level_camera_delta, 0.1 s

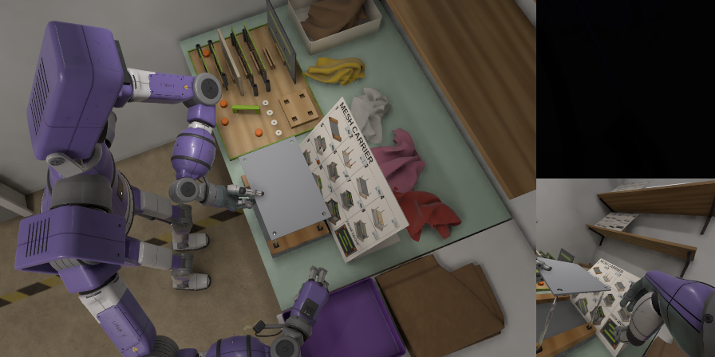R 50 1179 157, 10 84 54, 55 -50 67, 34, tips 15 23 124, 24 71 125, 6 71 125, -10 40 66. L -84 1214 406, 100 -8 0, -8 -100 -2, 0, tips 14 -42 122, 21 -55 124, 4 -55 122, -10 -43 55. Base. Camera 1414, -5 94 35, 100 5 0

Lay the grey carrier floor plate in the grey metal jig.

R500500500500500500501t500499500i500500500m500500500r500500500 L500506502499501501500t504468481i498520489m501514492r500500500 B500500500
